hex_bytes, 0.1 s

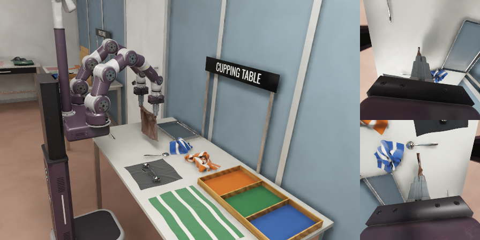R -124 611 1682, 0 100 0, -85 0 -53, 2. L -246 612 1872, -1 100 0, 84 0 54, 2. Base. Camera 885, 2 36 93, 100 -6 0

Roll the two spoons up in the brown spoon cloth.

800800800800800800FFF800800800800800800FFF800800800
